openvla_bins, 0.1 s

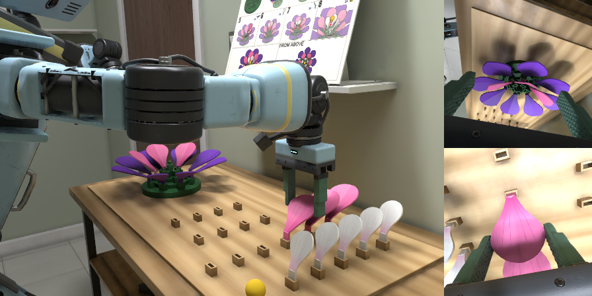R 157 107 754, 5 98 21, -54 -15 83, 68. L -311 -120 1243, 29 94 -17, 80 -14 59, 110. Base. Camera 351, -4 -98 -21

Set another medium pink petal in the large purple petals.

127 119 126 128 128 128 134 128 128 128 128 128 128 255 128 128 128
